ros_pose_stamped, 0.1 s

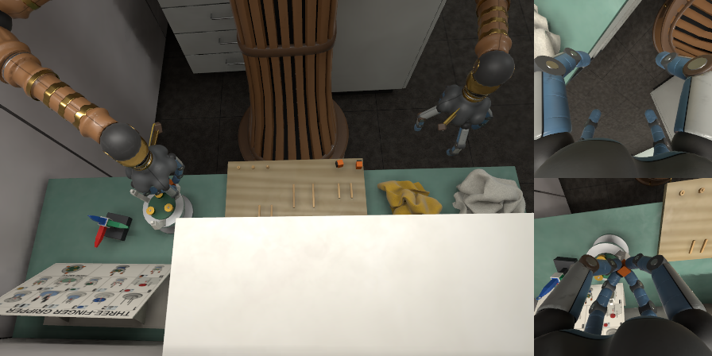R 542 -338 199, 0 0 -100, 78 63 0, 13, tips 0 -17 178, 20 0 179, 0 16 178, -18 0 179. L 341 499 109, 0 0 -100, -1 -100 0, 150, tips 0 85 179, 85 0 179, 0 -84 179, -84 0 179. Base. Camera 861 50 1125, -33 -10 -94, -1 99 -10
right_pose: {position: {x: 0.5421, y: -0.3382, z: 0.1991}, orientation: {x: 0.431, y: 0.902, z: -0.001, w: 0.002}}
right_gripper: {position: 0.0133}
right_thumb: {thumb_x: 0.0000, thumb_y: -0.0168, thumb_z: 0.1780}
right_index: {index_x: 0.0195, index_y: 0.0001, index_z: 0.1791}
right_middle: {middle_x: 0.0002, middle_y: 0.0161, middle_z: 0.1783}
right_ring: {ring_x: -0.0180, ring_y: -0.0002, ring_z: 0.1794}
left_pose: {position: {x: 0.3408, y: 0.4993, z: 0.1088}, orientation: {x: 1.000, y: -0.004, z: 0.000, w: 0.000}}
left_gripper: {position: 0.1497}
left_thumb: {thumb_x: 0.0000, thumb_y: 0.0849, thumb_z: 0.1791}
left_index: {index_x: 0.0846, index_y: 0.0004, index_z: 0.1792}
left_middle: {middle_x: 0.0001, middle_y: -0.0844, middle_z: 0.1794}
left_ring: {ring_x: -0.0844, ring_y: 0.0000, ring_z: 0.1792}
base: {forward: 0.0000, left: 0.0000, turn_left: 0.000}

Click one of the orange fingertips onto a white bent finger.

right_pose: {position: {x: 0.5415, y: -0.3382, z: 0.1968}, orientation: {x: 0.431, y: 0.902, z: -0.001, w: 0.001}}
right_gripper: {position: 0.0164}
right_thumb: {thumb_x: 0.0000, thumb_y: -0.0192, thumb_z: 0.1781}
right_index: {index_x: 0.0209, index_y: 0.0001, index_z: 0.1792}
right_middle: {middle_x: 0.0002, middle_y: 0.0167, middle_z: 0.1781}
right_ring: {ring_x: -0.0194, ring_y: -0.0002, ring_z: 0.1795}
left_pose: {position: {x: 0.3404, y: 0.4996, z: 0.1089}, orientation: {x: 1.000, y: -0.003, z: 0.000, w: 0.000}}
left_gripper: {position: 0.1502}
left_thumb: {thumb_x: 0.0000, thumb_y: 0.0851, thumb_z: 0.1791}
left_index: {index_x: 0.0845, index_y: 0.0003, index_z: 0.1792}
left_middle: {middle_x: 0.0001, middle_y: -0.0847, middle_z: 0.1794}
left_ring: {ring_x: -0.0847, ring_y: 0.0000, ring_z: 0.1792}
